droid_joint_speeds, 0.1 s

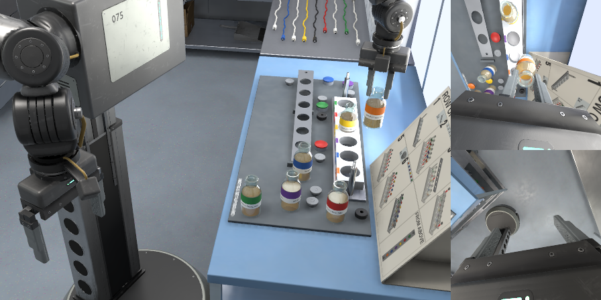R joints -18 125 18 118 -71 27 133, 394 -487 319, 0 0 -100, 0 -100 0, 110. L joints 113 32 -123 79 -73 23 56, 603 339 236, 0 0 -100, 98 19 0, 31. Torso joints 812. Base. Camera 935 -886 915, -44 69 -58, 84 54 0

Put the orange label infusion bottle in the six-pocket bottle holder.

[0.00, -0.01, -0.01, -0.01, 0.00, 0.00, -0.02, 0.00, -0.12, -0.09, 0.14, 0.12, 0.02, -0.12, 0.41, 0.80, 0.000, 0.000, 0.000, 0.00]
